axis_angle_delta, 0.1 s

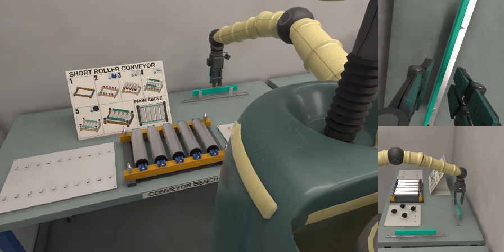R 1016 -237 85, -1 0 -100, -100 7 1, 34. Base. Camera -157 282 659, 79 -24 -56, -31 -95 -2

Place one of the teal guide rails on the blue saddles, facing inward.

position: -0.1 0.0 -0.2; rotation: -0.11 -0.84 0.54 0.4
base: 0.0 0.0 0.0
